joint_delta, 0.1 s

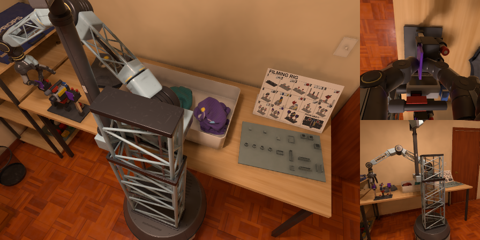R joints -70 54 29 72 -31 62 106, 137 822 236, 7 0 -100, 100 -2 7, 1, tips 0 -13 175, 30 108 170, 0 11 178, -30 97 176. Torso joints 580. Base. Camera -507 -310 1181, 57 22 -79, 36 -93 0

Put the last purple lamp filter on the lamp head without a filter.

R500500500500500500500504t500497500i500500500m500503500r500501500 B500500500
